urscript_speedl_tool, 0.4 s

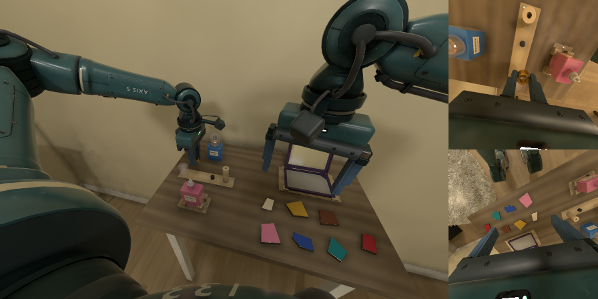R 138 212 205, 0 100 0, -88 0 47, 110. L -96 347 406, 0 100 1, -24 1 -97, 25. Base. Camera 1228, 0 60 80, 100 0 0

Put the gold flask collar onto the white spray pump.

speedl(in_tool([0.000, 0.000, 0.000, 0.00, 0.00, 0.00]), a=5) # right
rq_move(0) # right
speedl(in_tool([0.019, 0.076, -0.076, 0.00, 0.00, 0.00]), a=5) # left
rq_move(212) # left
set_base([0.000, 0.000, 0.000])
